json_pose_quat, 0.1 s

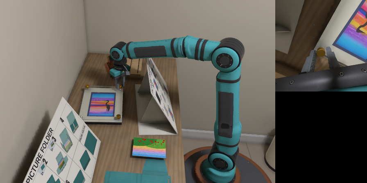R 664 242 55, 0 -1 -100, -4 100 -1, 29. Base. Camera -342 1015 1001, 59 -53 -61, -65 -76 4
{"arm": {"position": [0.664, 0.242, 0.055], "rotation": [0.001, 0.022, -1.000, 0.003], "gripper": 0.029}, "base": [0.000, 0.000, 0.000]}

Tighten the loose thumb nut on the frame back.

{"arm": {"position": [0.663, 0.241, 0.055], "rotation": [0.000, 0.338, -0.941, 0.001]}}
